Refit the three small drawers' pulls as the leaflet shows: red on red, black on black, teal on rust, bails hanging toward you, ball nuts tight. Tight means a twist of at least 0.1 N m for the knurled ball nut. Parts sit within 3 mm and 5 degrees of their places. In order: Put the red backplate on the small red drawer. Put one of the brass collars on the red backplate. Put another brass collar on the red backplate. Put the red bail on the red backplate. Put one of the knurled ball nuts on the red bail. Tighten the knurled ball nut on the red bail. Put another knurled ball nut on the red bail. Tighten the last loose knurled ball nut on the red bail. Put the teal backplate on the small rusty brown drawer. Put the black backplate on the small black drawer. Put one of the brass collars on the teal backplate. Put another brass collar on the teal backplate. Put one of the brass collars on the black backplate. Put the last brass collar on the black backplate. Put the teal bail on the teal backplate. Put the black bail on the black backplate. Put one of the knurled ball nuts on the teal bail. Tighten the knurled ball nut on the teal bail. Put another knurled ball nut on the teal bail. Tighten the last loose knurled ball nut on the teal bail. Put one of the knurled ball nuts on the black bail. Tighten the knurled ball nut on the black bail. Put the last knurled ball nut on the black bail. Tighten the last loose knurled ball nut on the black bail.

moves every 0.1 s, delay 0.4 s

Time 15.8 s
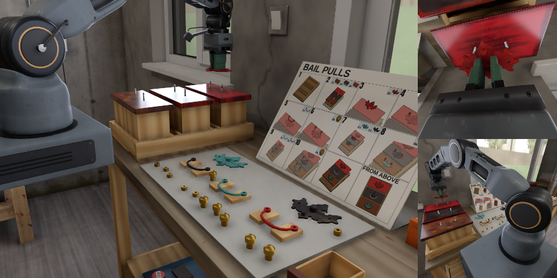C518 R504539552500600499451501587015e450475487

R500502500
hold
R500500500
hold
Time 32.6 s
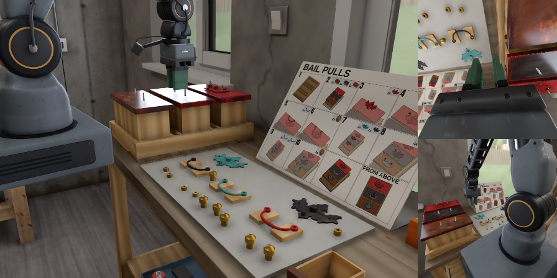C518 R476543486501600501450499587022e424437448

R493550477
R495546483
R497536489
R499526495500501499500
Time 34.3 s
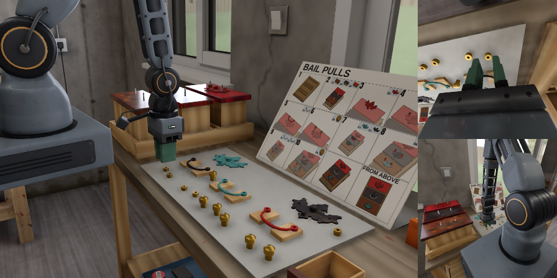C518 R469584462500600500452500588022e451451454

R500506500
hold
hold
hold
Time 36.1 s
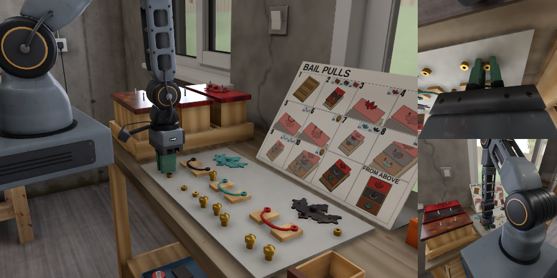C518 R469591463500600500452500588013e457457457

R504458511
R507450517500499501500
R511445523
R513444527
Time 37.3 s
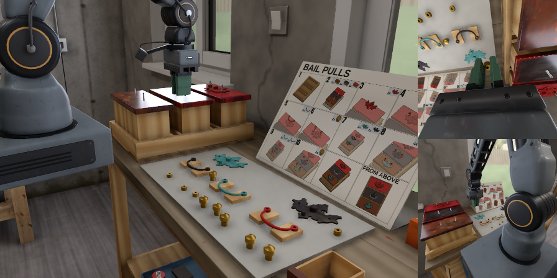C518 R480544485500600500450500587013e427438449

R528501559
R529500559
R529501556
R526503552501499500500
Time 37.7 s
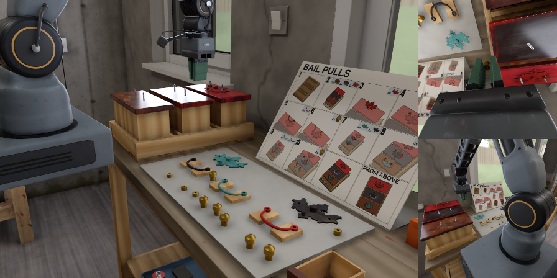C518 R490540508500600499450500587013e435443459

R521506543
R515509532
R509512520501500499500
R504513510
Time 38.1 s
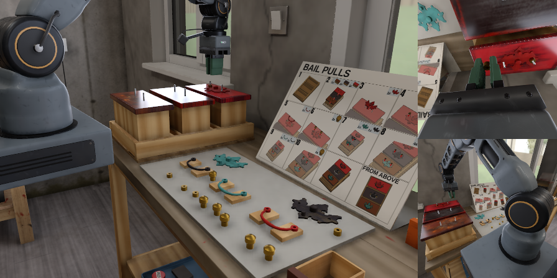C518 R502540531499600499449501586013e446457474

R501510503
R501507501
R501504500
R500503500
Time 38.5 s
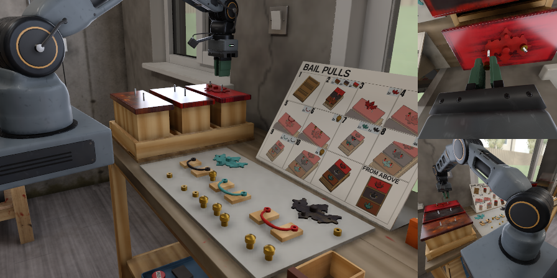C518 R508544543500600500449500586013e452472483

hold
hold
hold
R500501500
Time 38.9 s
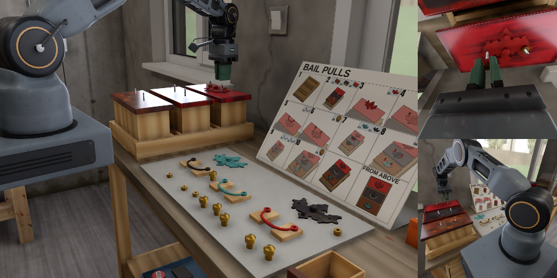C518 R508546544500600500449500586013e453474484

R500503499
R500505499
R500505499
R500505500
R500505500
R500505500
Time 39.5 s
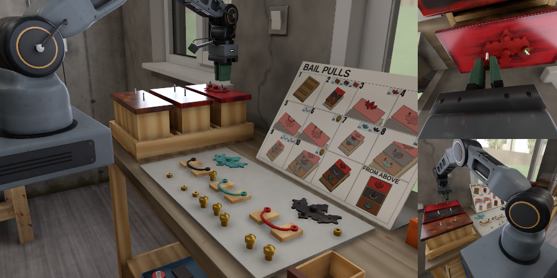C518 R508547543500600500449500586013e453474484

R500505500
R500505500
R500505500
R500505500
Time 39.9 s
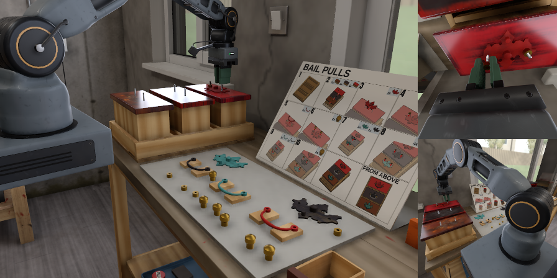C518 R508549543500600500449500586013e453474484

R500505500
R500505500
R500505500
R500505499
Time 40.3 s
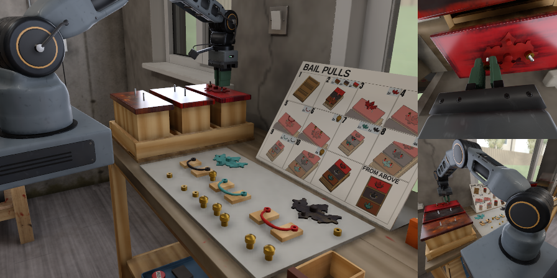C518 R508551543500600500449500586013e453475485

R500505499
R500504500
hold
hold
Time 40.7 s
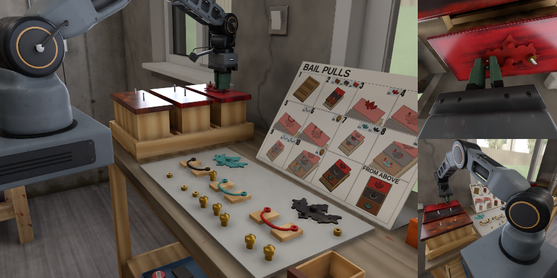C518 R508554543500600500449500586013e453476485

hold
R500500500500500500515
R500500500500500500508
hold
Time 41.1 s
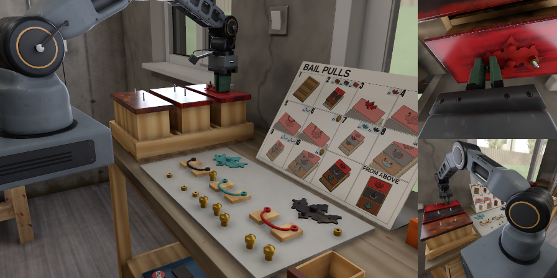C518 R508555543500600500449500586013e454476485

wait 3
R500498500
R500495500
R500487499
R500477497
R502472489500500500540
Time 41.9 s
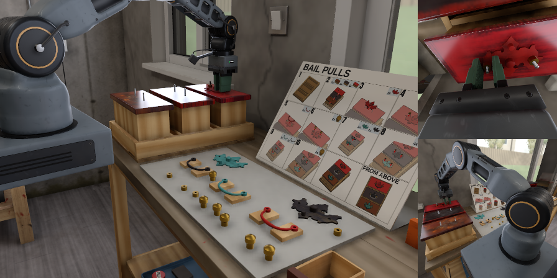C518 R508555543500600500449500586021e454476485

R504474477500500500540
R507481463500500500540
R510489450500500500540
R511496442500500500540
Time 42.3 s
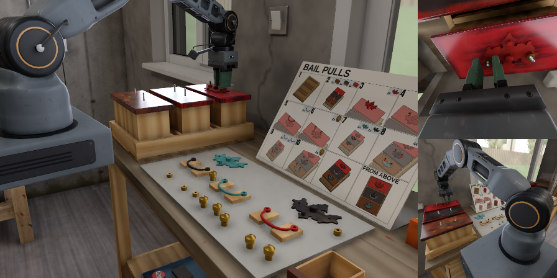C518 R508550543500600500449500586021e453474484

R511499439500501500540
R510502437500501500540
R510505437499500500534
R510509437
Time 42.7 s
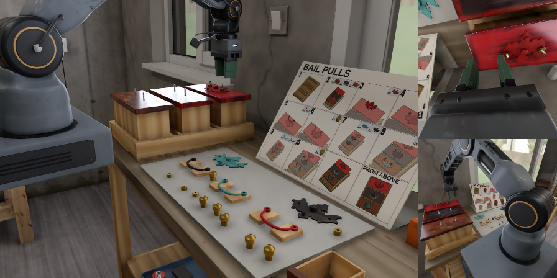C518 R511542529500600500449500586042e451463475

R510512438
R510516440
R510519440500501500500
R510520441
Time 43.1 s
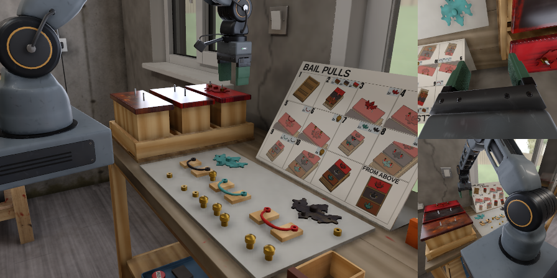C518 R514543502500600501449500586078e451454462

R510519441
R510520440
R511521440
R512521439
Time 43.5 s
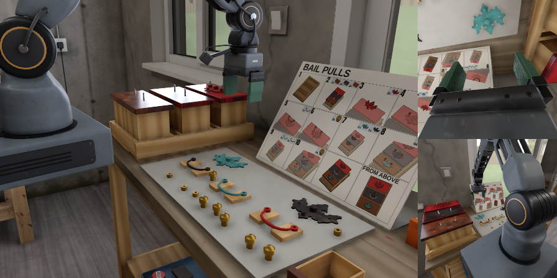C518 R518549477500600501449500586094e452451452

R511520441
R511520440499501500500
R511520441
R511520440
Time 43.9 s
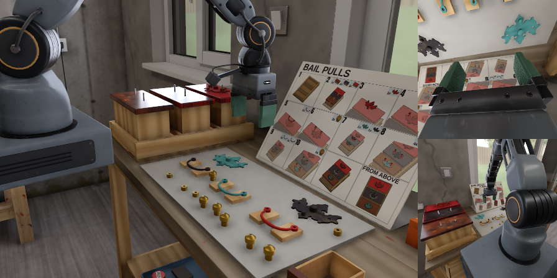C518 R521556455500600501450499586094e457453442

R511519441
R509521447
R507525456
R504526469
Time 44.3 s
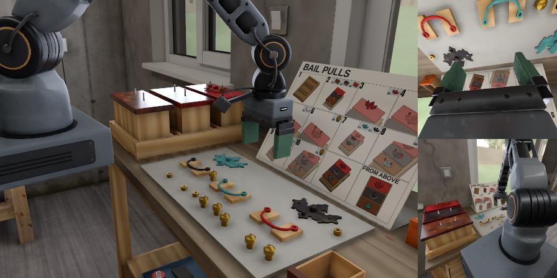C518 R526566426500600500450499587094e464459430

R502523483
R500516494
R500509499
R500504500
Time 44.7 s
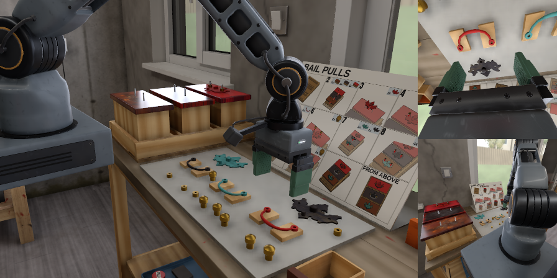C518 R529575404500600500450499587094e469468419

R500502500
hold
hold
hold
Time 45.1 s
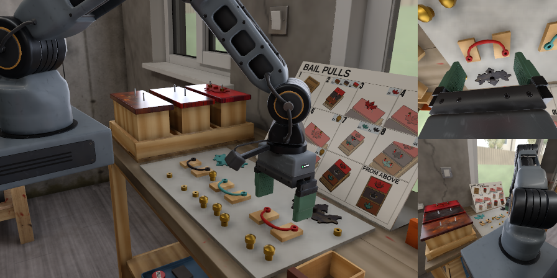C518 R529582400500600500450500587094e471473416

R499503500
R499507499
R498512498
R499514499
R499512500
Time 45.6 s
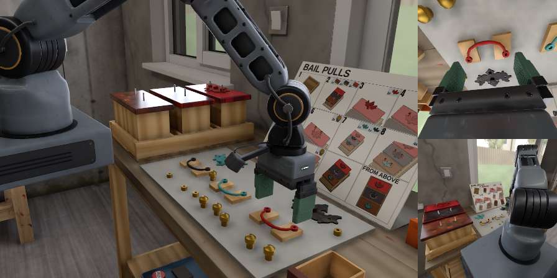C518 R529583400500600500451500587094e471473416

R500507500
hold
hold
R500500500500500500460
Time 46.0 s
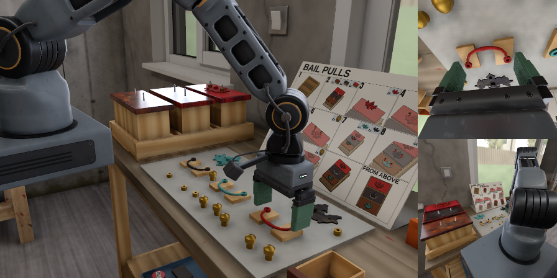C518 R529587399500600500451500587094e473476415

R500500500500500500460
R500500500500500500460
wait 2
R500500500500500500490
R500500500500500500490
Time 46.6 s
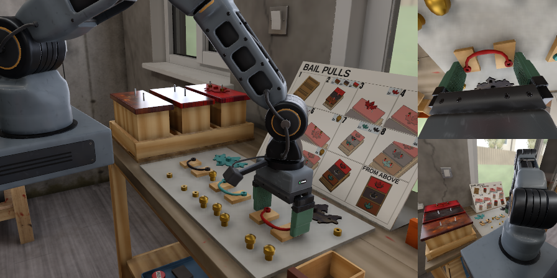C518 R529589399500600500451500587094e473477415

R500500500500500500490
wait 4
R500496500
R500492502
R498484508
R496478517
R494473531
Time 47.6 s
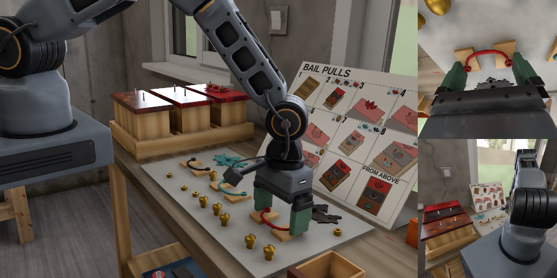C518 R529589399500600500451500587089e473477415

R492472544
R490472554
R489474558
R489475561
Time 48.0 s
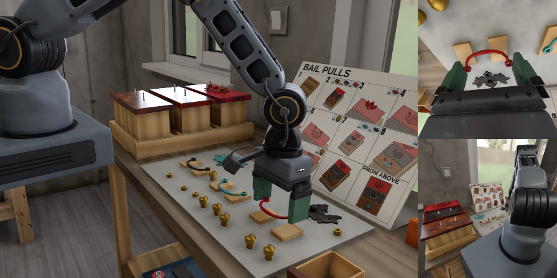C518 R528585401500600500451500587089e471472417

R489475562
R490474562
R491474560
R491475559
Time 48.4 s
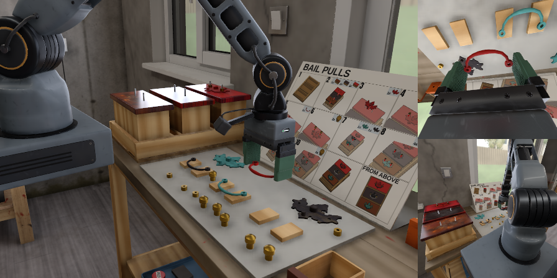C518 R525573420500600500451501587089e465461429

R490477558
R490477559501501500500
R490476560
R489476560
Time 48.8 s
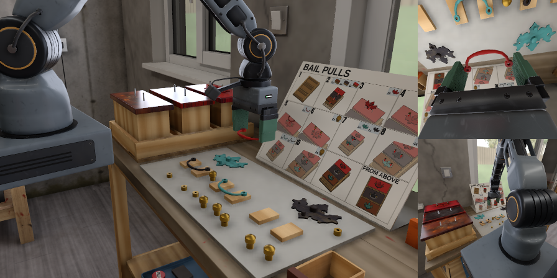C518 R521561449500600499451501587089e458454441

R489476560
R489479562
R489483563
R488488566
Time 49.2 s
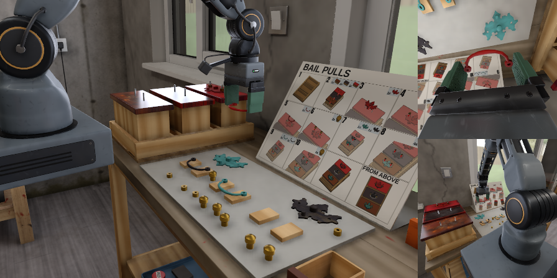C518 R517551473500600500451500587089e452451451

R487493566
R488497565
R489499565
R489501564
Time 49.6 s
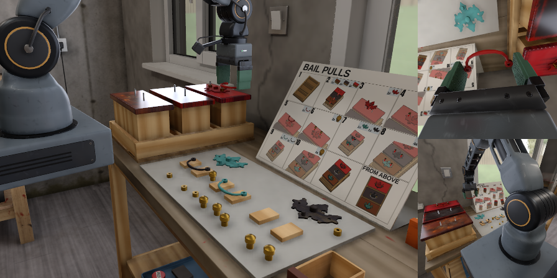C518 R513542499500600500451500587089e449452460

R489502559
R491505549
R494508536
R498511521
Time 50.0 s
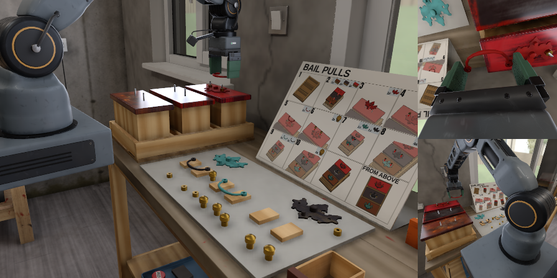C518 R508540523500600500451500587089e449460474

R500512510
R501510504500500500500
R500507501
R500504500
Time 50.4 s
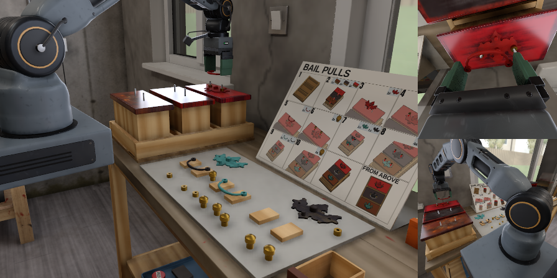C518 R504542547500600500451500587089e450472485

R500503499
hold
hold
hold
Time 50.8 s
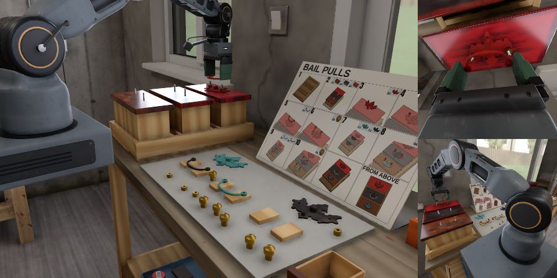C518 R504546550500600500451500587089e451476488

R500501500
R499502502
R498503503
R498503503
R498504502
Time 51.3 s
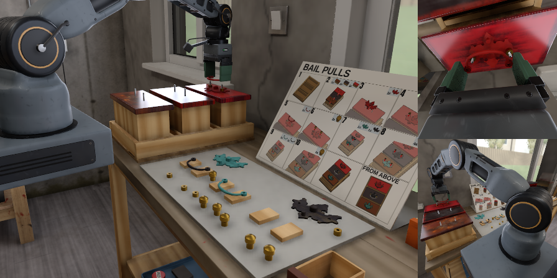C518 R504547550500600500451500587089e451476488

R499504501
R499504500
R500504500
R500504500
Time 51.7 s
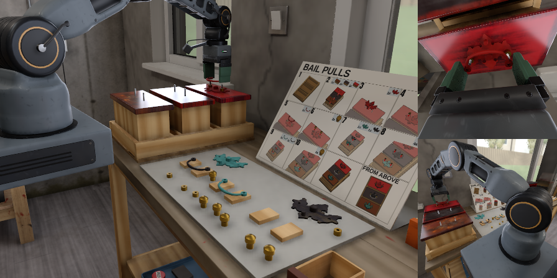C518 R504548551500600500451500587089e451477488

R500504500
R500505500
R500505500
R500505500
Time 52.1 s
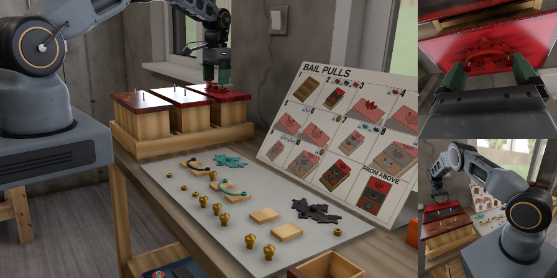C518 R503550551500600500451500587089e451478489

R500505499
R500504499
R500502500
hold
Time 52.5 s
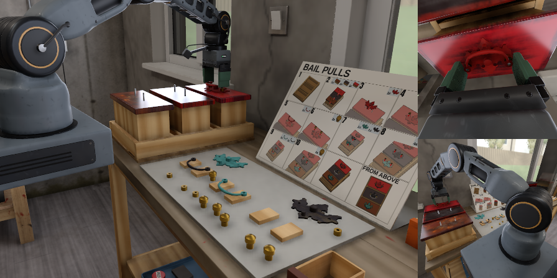C518 R503552551500600500451500587089e451479489

hold
R500500500500500500514
hold
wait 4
R500498500
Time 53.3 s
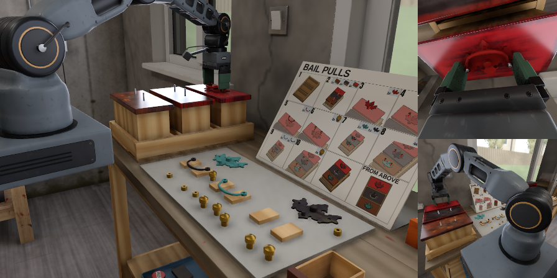C518 R503553551500600500451500587089e451479489

R500494500
R499487498500497500500
R500478494500493500500
R500475484500488500460
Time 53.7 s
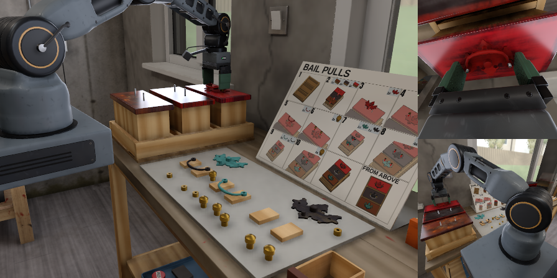C518 R503553551500600500451500587094e451479489

R499478471500483500460
R498485457500480500460
R498491445500477500500
R498497438500476500460
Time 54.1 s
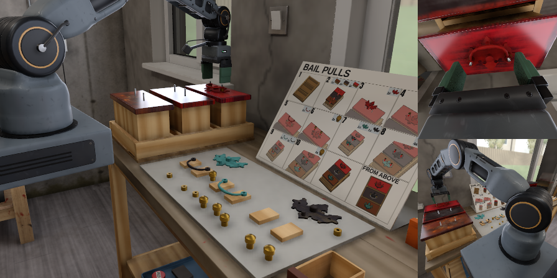C518 R503547550500600500446500584094e450476488

R499499437499476501460
R500500437499477500460
R500500436499477500468
R499503436499476500500
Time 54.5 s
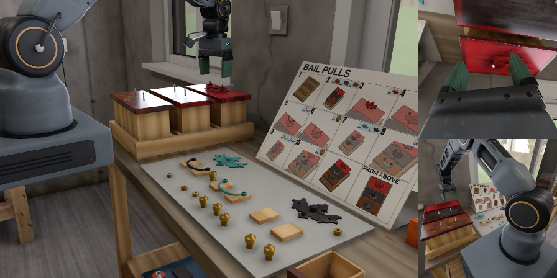C518 R502541534500600501426500567078e447461477

R499509437499476500500
R499518441500477500500
R499527443500477501500
R499534446499476500500
